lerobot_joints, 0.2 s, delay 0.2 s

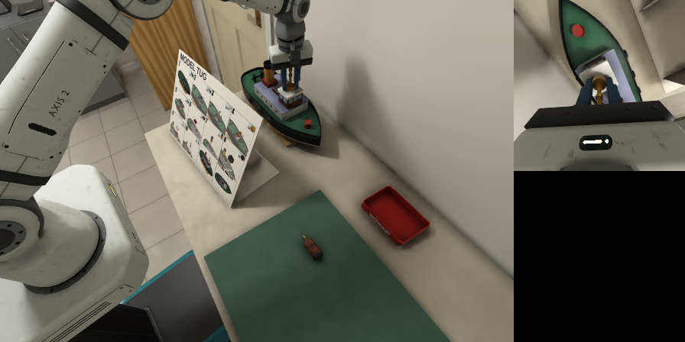R joints -8 56 65 0 58 -52, 741 102 180, 0 0 -100, -87 49 0, 25. Torso joints 604. Base. Camera 307 -386 675, 28 50 -82, 79 -60 -10
{"j1.pos": -8.5, "j2.pos": 56.4, "j3.pos": 65.2, "j4.pos": 0.2, "j5.pos": 58.4, "j6.pos": -52.2, "grip.pos": 23, "t1.pos": 604.1, "forward.pos": 0.0, "left.pos": 0.0, "turn_left.pos": 0.0}

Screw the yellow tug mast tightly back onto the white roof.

{"j1.pos": -8.4, "j2.pos": 56.8, "j3.pos": 64.4, "j4.pos": 0.0, "j5.pos": 59.1, "j6.pos": -1.2, "grip.pos": 15, "t1.pos": 604.0, "forward.pos": 0.2, "left.pos": 0.0, "turn_left.pos": 0.0}
